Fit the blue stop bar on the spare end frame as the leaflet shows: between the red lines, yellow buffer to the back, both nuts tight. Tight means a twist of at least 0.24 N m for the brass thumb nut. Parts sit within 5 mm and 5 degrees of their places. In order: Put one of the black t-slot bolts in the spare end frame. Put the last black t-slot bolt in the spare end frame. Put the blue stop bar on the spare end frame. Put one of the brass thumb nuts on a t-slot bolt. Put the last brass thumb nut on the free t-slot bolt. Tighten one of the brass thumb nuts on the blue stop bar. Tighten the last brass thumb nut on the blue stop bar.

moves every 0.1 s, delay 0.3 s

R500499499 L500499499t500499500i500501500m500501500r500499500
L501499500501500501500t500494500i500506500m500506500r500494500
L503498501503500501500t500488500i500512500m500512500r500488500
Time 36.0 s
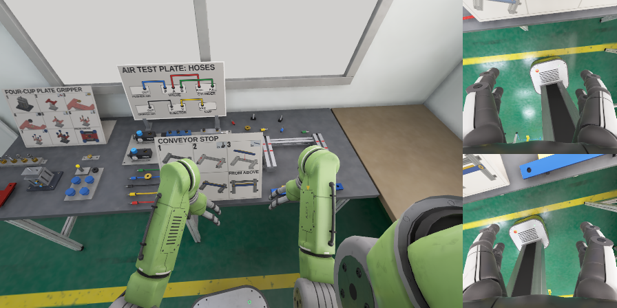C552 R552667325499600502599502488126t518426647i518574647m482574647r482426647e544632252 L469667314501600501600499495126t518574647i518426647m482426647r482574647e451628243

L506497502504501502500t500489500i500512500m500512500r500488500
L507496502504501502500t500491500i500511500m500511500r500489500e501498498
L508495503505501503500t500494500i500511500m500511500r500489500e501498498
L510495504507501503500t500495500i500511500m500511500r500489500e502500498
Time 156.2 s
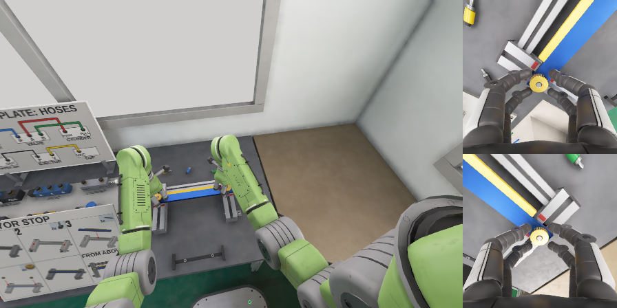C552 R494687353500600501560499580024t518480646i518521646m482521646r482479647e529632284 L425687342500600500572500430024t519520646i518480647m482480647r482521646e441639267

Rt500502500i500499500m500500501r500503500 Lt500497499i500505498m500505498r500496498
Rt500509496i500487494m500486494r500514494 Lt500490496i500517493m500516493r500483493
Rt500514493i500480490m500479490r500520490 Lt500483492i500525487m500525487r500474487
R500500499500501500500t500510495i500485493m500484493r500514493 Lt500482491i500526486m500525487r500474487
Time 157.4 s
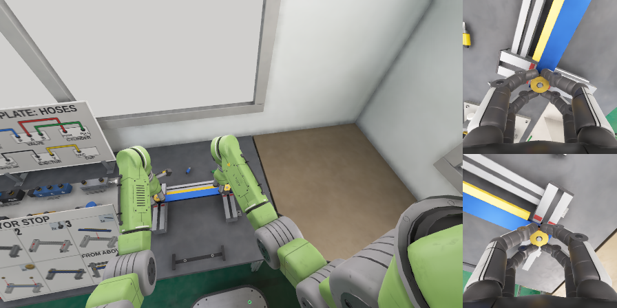C552 R494687353501600500584499554002t519490645i518508644m482508644r482490644e528632284 L425687342501600500544500410003t520509645i518490645m482492644r482508645e441639267

R500499499500558501500t499513494i500479490m500479490r500521490 L501499499500553500500t499495498i500511496m500508497r500491497
R500499499500558500500t499512495i500481491m500481491r500519491 L501499499500553500500t499496498i501509496m501507497r501493497
R500499499500558500500t499511495i500483492m500483492r500517492 L501500498500554500500t499497498i501507497m501504498r501495498
R500499500500557500500t499510496i500485493m500484493r500515493 L501500498500553500500t499498499i501505498m501502499r501497499
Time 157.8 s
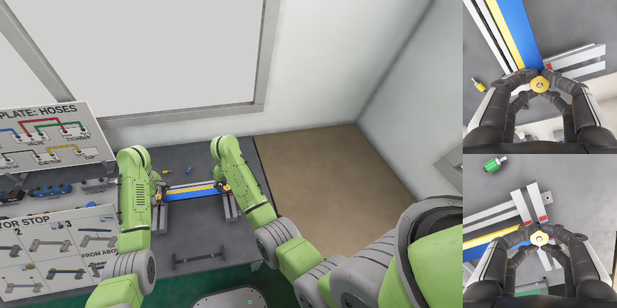C552 R494687353501600500594499467002t519491645i518508644m482508645r482491645e528634285 L424687342501600500463500407005t519510646i518489646m482491645r482509645e440637267

R501499500500557500500t499508497i500487494m500487494r500513495 L501499499500553500500t499499499i501504499m501501500r501497499
R501499499500558500500t499507497i500489495m500488494r500511495 L501499499500554500500t499496499i501506498m501504499r501494498
R501499499500558500500t499506497i500491496m500490495r500509496 L500500499500554500500t499495498i501508497m501505498r501493497
R501499500500556500500t499504498i500493497m500492497r500508497 L500500499500553500500m501506498r501492497
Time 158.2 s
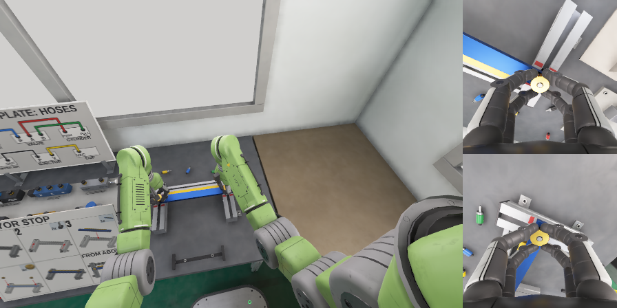C552 R494687353500600499540499409002t519490645i518509645m482508645r482490645e528636285 L425687342500600500409500458006t519511646i518489646m482490646r482510646e441636267

R501500500500550499500i500494497m500493497r500507497 L501499499500553501500t499496498i501508497m501505498r501493497
R501500499500542499500 L501499499500552501500t499497499i501507497m501504498r501495498
R501499499500537500500i500493497m500491496 L500499499500546500500t499498499i501506498m501503499r501495498
R501500499500534500500 L500499499500539500500m500504498
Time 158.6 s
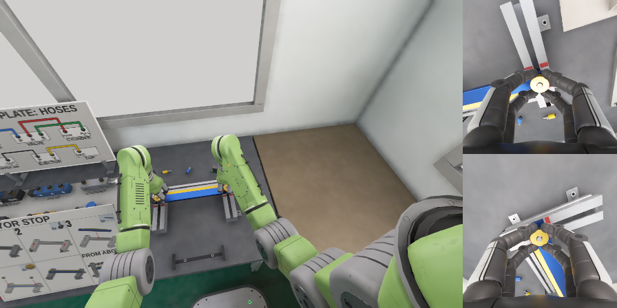C552 R494687353500600499472499404004t519489646i518509645m482510646r482490645e528637285 L425687342500600499403501523005t519510645i518488646m482491646r482509645e441635267

R501499499500534500500t500506498i500491497m500489496r500508497 L500499499500535500500
R501499499500534500500t500507497i500490496m500488495r500509496 L500499499501534500500
R501500499500534500500 L500499499501533500500
R501499499500533500500i500492496m500489495 L500499499500533500500
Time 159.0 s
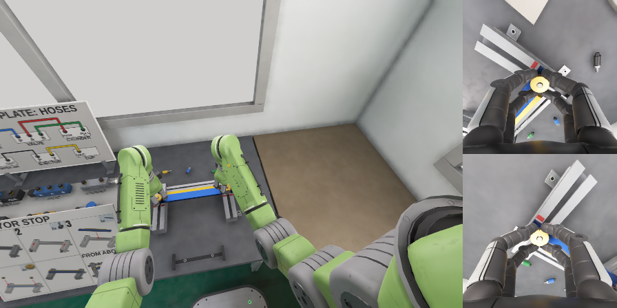C552 R494687353500600500424500435004t519489646i518509645m482510646r482490645e528638285 L425687342500600499439500579006t519510645i518488646m482491645r482510646e441633267

R501499499500533500500i500492497r500507497 L500499499500534500500t499498499i500508497m500505498r500493497
R501499499500534500500t500506497i500493497 L500499500500534500500
R501499499500534500500 L500499499500534500500t499498499
R501499499500534500500 L500499499501534500500
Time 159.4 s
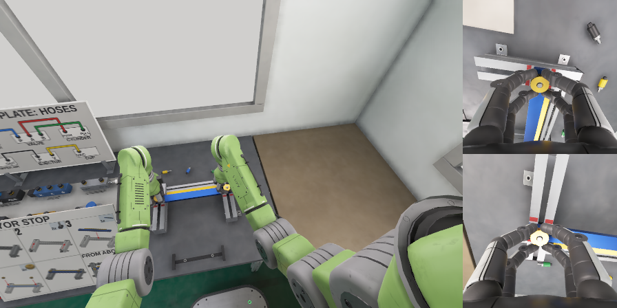C552 R494687353500600500404500471003t519489646i518509645m482510646r482491645e528638285 L425687342500600500476500597005t519509645i518488646m482491645r482510646e441632266

R501499499500534500500t499507497i500492496m500488494r500507497 L500499500501533500500
R501499499500534500500t499508497i500490496m500486494r500508497 L500499500500533501500
R501499499500534500500 L500499500500534501500
R501499499500534500500t500509496m500484493r500509496 L500499500501535500500
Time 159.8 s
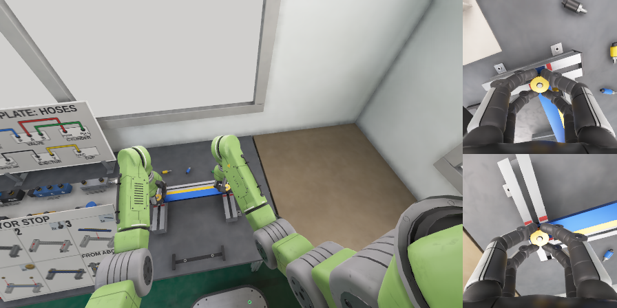C552 R494687353500600500402500518003t519489645i518508645m482510646r482491645e528639285 L425687341500600500523500597004t520508645i518488646m482493645r482510646e441631266

R501499498500534500500m500486494 L500499500501534500500t498501500i500507497m500500499r500494498
R501499498500532500500t500507497i500492496m500487494r500506497 L500499501500534500500i500506498m500499500
R501499499500522500500m500488495r500508496 L500498501500535500500t498502501m500498501r500496499
Rt499506498m500489496r500507497 L500498501500533500500t498502501m500498500r500495498
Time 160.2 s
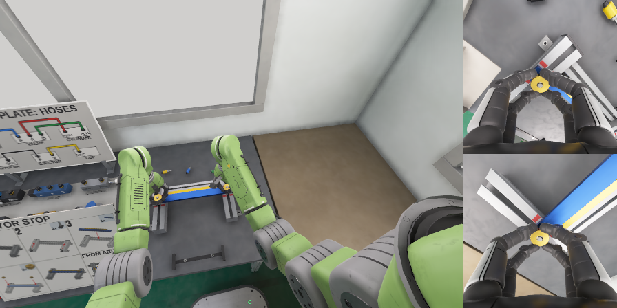C552 R494687354500600500424500565002t519490645i518508645m482511646r482492645e528639286 L425687341500600500569500573004t521507644i518487646m482496644r482510645e441630266

L500498501501521500500t497501501i500509498m500499501r500494498
Ri500493497 L500498501501509500500t497502501i500507498m500497501r500495498
Rt499505498m500489496r500506497 Lt497502501i500506499m500496502r500496499
Rt499504498i500494497m500490496r500505497 Li500505499m500494502
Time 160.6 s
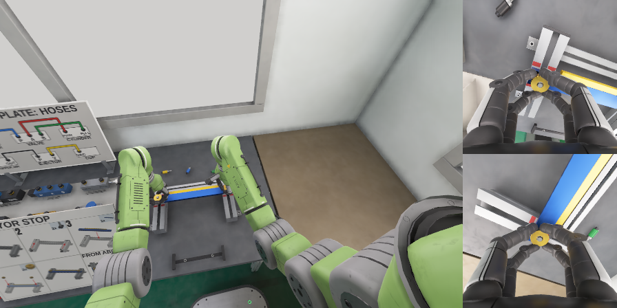C552 R494687354500600500437500578002t519490646i518508645m482511646r482492645e528640286 L425687341499600500592500540005t521507644i518486646m482497643r482510646e441629266

Ri500496498m500492497r500503498 Lt498502501r500497500
Rt499503499r500503499 L499499501500500499500t499504501i500502499m500491502r500501500
Rt500504498r500504498 L499499501500498499500t499509501i500497499m500486502r500507500
Rt500505498i500493497m500490496r500505497 L499498501500495500500t499512501i500493500m500482503r500511500
L499498502500492500500t499510501i500493501m500481504r500511501
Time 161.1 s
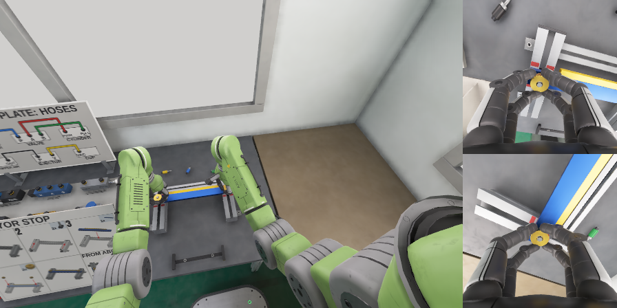C552 R494687354500600500437500578003t519489646i518508645m482511646r482492645e528640286 L425687341499600501593500538007t521509645i518486647m482497644r482510646e441629265

R501499499m500489496r500506497 L499498501500484500500t499506501i500494501m500481504r500509501
Rt499506498i500492497m500488496r500507497 L501500499500475500500t499502500i500497500r500503500
Ri500492496m500488495r500508496 L501499499500471500500i500499500m500498500
L501499499500472500500m500502499
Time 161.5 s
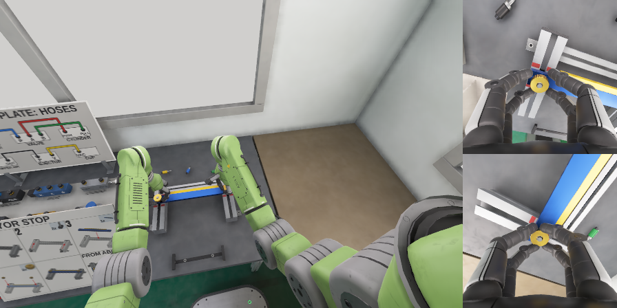C552 R494687354500600500437500578003t519489645i518508645m482511646r482491645e528640285 L425687342500600501589500546025t519521647i518480647m482481647r482520647e441629266

Ri500493497m500489496r500507497 L501499499500482500500i500501500
Rt499505498i500494497m500491496r500506497
Rt499504498i500495498r500505498 Lm500501500
Rm500492497
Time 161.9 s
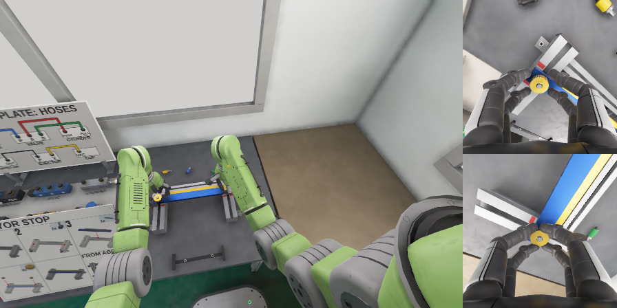C552 R494687353500600500437500578002t519489646i518508645m482510646r482491645e528640285 L425687342500600500565500576028t519522646i518478647m482477647r482522646e441630266

Lt500498500i500503500m500502500r500498500
Rt499505498m500491496 Lt500492500i500505500m500508500r500492500
Rt499506498i500493497m500489496r500507497 Lt500490500i500505500m500510500r500490500
Lt500495500i500505500m500505500r500495500
Lt500497500i500505500r500496500
Li500503499m500504498r500497499
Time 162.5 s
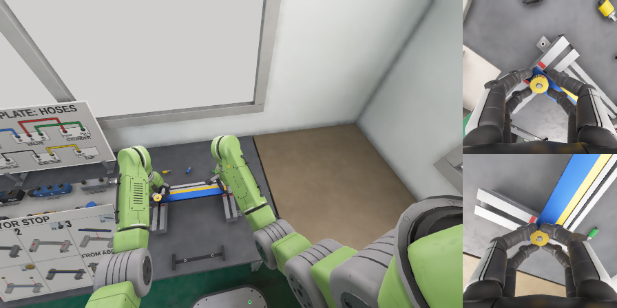C552 R494687353500600500437500578003t519489646i518508645m482511646r482491645e528640285 L425687342500600500564500577022t519519646i518481647m482480647r482520646e441630266

Rt499505498i500494497m500490496r500506497 Lt500492497i500510496m500513495r500489496
Rt499504498i500495498m500491496r500505498 Li500511495m500514495r500488495
Rm500492497r500504498 Lt500493497m500513495r500489495
Ri500496498 L500498499500504500500t500494497i500510496m500512495r500489495
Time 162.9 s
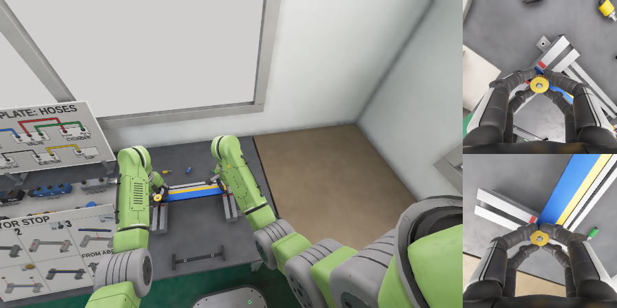C552 R494687353500600500437500578002t519489646i518508645m482511646r482491645e528640285 L425687342500600500564500577010t519512647i518486646m482485646r482513646e441630266

Ri500495498m500491497r500505498 L501499499500508500500t499493497m500513495r500488495
Rt500506498i500493497m500490496r500506497 L501499499500508501500t499494497i500509496m500512495r500489495
Rm500489495r500507497 L501498499500507501500t499494497i500510495m500512495r500488495
L501498499500516500500t499494497i500511495m500512494r500487494
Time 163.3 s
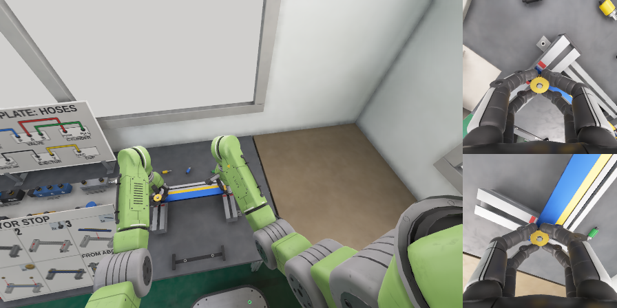C552 R494687353500600500437500578003t519489646i518508645m482511646r482491645e528640285 L425687341500600500565500576004t519509645i518489645m482489645r482511645e441630266

Rt499505498m500490496 L501498499500526500500t499493497i500512495m500513494r500486494
Ri500494497r500506497 L500498499501532500500t499494497
Rt499504498i500495498m500492497r500505498 L501498500501534500500t498494497i500514494m500512495
L501498500500534500500t498496498i500511495m500510496r500488495
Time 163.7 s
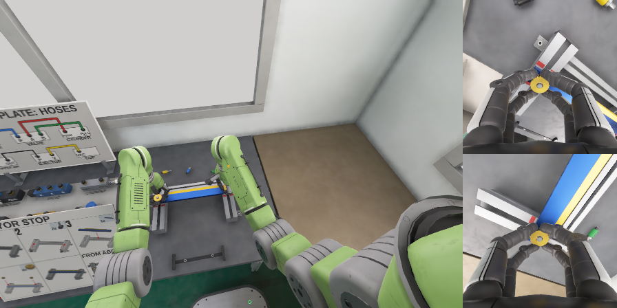C552 R494687353500600500437500578002t519490646i518508645m482510646r482491645e528640285 L425688341500600500575500566004t519508644i518488645m482491645r482511645e441629266

Rr500504498 L501498500500532500500t497499500i500509497m500506498r500490496
Rr500505498 L501498500500522500500t497502501i500507498m500502499r500492498
Rt499505498i500494497m500490496r500506497 Lt497504502i500505499m500498501r500495499
Ri500493497r500507497 Lt497506502i500503499m500495501r500496499
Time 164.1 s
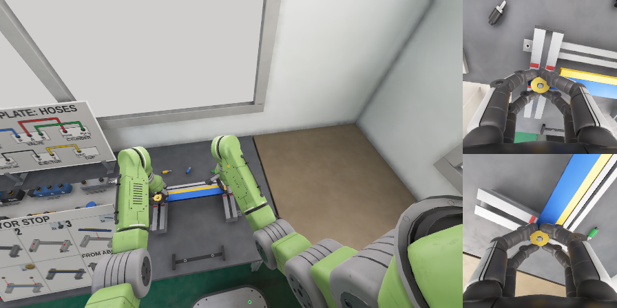C552 R494687354500600500437500578003t519489645i518508645m482511646r482491645e528640285 L425688341500600500597500526000t521503643i518489645m482496643r482510645e441628265

L502498500t497507503i500502500m500494502r500497499
Rt500504499i500495498m500492497r500505498 Lt498507503i500501500m500494502r500498499
Rt500501499i500498499m500497499r500502499 Lt498509503i500499500m500491502r500501499
Rt500499500i500501500m500501500r500499500 L502498500t498514503i500495501m500486503r500506500
Ri500501500m500501500r500498500 Lt498516503i500492501m500483503r500510501
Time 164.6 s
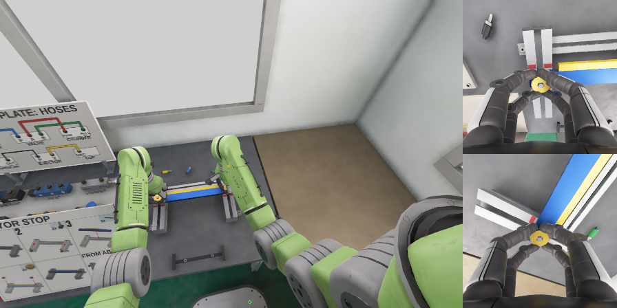C552 R494687354500600500437500578003t519489645i518508645m482511646r482491645e528640285 L425688341500600500600500508000t522503643i518488646m482497643r482511646e441628266

Rt500498500i500502500m500502500r500497500 Lt498515502i500492500m500482503r500510501
R501499499t500497500i500503500m500502500r500496500 Lt498508500i500494500m500484502
Rt500493500i500508500m500506500r500491501 L500500499t499502500i500498500m500494501r500502500
Rt499492501i500513501m500509500r500487502 Lm500499500
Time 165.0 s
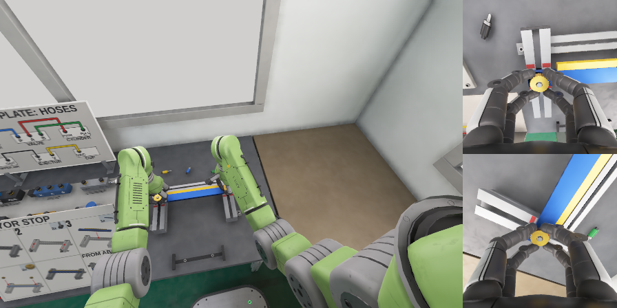C552 R494687354500600500437500578005t519488646i518509645m482512646r482491645e528640286 L425687341500600500600500507016t520515646i518483646m482490645r482516646e441628266

R501498499i500515502r500484502 Lm500502500
Ri500514502m500504500
Ri500504501r500497501
Ri500499500r500502500
